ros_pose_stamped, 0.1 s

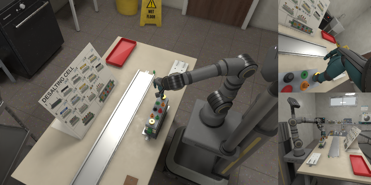R 366 117 159, 0 0 -100, 74 -67 0, 39, tips 13 2 105, 13 72 105, 5 36 62. Base. Camera 189 754 1033, 24 -54 -80, -92 -40 0
pose: {position: {x: 0.3655, y: 0.1166, z: 0.1592}, orientation: {x: 0.914, y: 0.406, z: -0.001, w: 0.000}}
gripper: {position: 0.0393}
thumb: {thumb_x: 0.0128, thumb_y: 0.0022, thumb_z: 0.1046}
index: {index_x: 0.0131, index_y: 0.0717, index_z: 0.1051}
middle: {middle_x: 0.0052, middle_y: 0.0364, middle_z: 0.0624}
base: {forward: 0.0000, left: 0.0000, turn_left: 0.000}

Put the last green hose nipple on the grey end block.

pose: {position: {x: 0.3893, y: 0.0628, z: 0.1600}, orientation: {x: 0.869, y: 0.495, z: -0.001, w: 0.001}}
gripper: {position: 0.0237}
thumb: {thumb_x: 0.0128, thumb_y: 0.0142, thumb_z: 0.1046}
index: {index_x: 0.0131, index_y: 0.0587, index_z: 0.1051}
middle: {middle_x: 0.0052, middle_y: 0.0364, middle_z: 0.0622}
base: {forward: 0.0000, left: 0.0001, turn_left: 0.000}
